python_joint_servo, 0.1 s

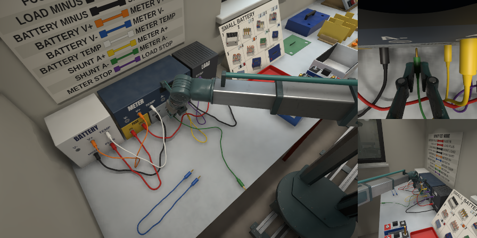R joints 52 86 155 155 -14 -69 41, 520 -691 48, 0 -37 -93, -100 0 0, 11. Torso joints 680. Base. Camera 789 -233 700, -33 -51 -80, -79 61 -6
arm.servo_j([0.912, 1.505, 0.155, 0.155, -0.245, -1.208, 0.710])
arm.gripper.move(0.011)
torso.move(0.680)
base.move(0.000, 0.000, 0.000)

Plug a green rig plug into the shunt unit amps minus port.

arm.servo_j([0.917, 1.504, 0.158, 0.158, -0.244, -1.205, 0.705])
arm.gripper.move(0.000)
base.move(0.000, 0.000, -0.001)
